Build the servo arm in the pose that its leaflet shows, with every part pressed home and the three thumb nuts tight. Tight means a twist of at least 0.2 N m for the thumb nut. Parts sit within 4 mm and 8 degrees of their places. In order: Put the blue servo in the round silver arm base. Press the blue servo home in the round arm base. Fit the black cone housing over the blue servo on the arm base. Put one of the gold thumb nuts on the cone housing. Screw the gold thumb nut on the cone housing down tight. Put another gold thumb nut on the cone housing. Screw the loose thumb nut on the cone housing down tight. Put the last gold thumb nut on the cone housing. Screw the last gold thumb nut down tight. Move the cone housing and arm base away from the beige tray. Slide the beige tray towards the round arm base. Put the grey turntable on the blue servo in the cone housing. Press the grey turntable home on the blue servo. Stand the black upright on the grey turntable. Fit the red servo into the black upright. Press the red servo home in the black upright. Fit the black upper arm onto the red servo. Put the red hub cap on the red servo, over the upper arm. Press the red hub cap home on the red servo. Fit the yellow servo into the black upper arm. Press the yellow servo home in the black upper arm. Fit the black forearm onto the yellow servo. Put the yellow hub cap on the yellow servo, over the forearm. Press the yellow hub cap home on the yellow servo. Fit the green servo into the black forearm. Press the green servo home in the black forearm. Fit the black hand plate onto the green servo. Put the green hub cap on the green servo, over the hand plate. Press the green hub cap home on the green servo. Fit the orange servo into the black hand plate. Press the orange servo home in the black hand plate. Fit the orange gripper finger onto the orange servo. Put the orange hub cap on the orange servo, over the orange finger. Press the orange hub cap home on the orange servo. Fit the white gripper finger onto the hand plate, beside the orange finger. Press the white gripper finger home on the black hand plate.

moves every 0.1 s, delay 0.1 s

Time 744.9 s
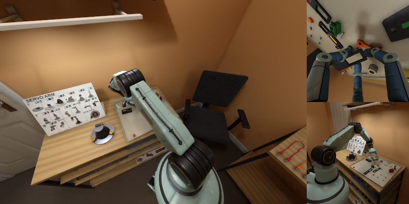C547 R457670399552585508439531573031t500477647i520512646m479512646e469567339 E452548

R500498493495485492500
R499498493495485492500
R500497493494485492500
R500496493494485492500
R499496493494485491500
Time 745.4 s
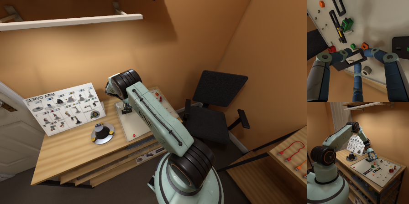C547 R457669395561578515427547549031t500477647i520512646m479512646e466566336 E452548

R498496494495486491500t499509496i493495497
R498497495495486492500
R499496495494486492500
R498495495494486491500
R497495494494486491500
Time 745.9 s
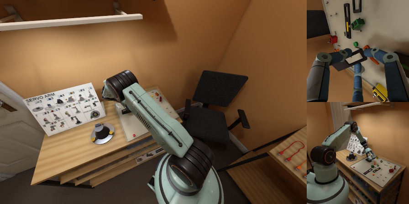C547 R457666392567570525426563522031t500477646i520512646m479512646e462565332 E452548

R498496494494486491500
R497495495495485490500
R496495495495486490500
R496495496494487491500
R497495496494487491500
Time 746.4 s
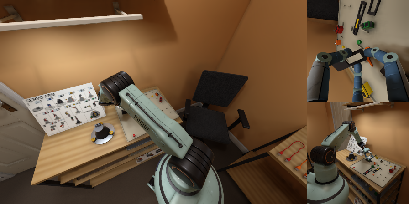C547 R455663390570561537436577495031t500477646i520512646m479512646e459564328 E452548

R498497497497492494500
R499499499
hold
hold
R499497498498494496500
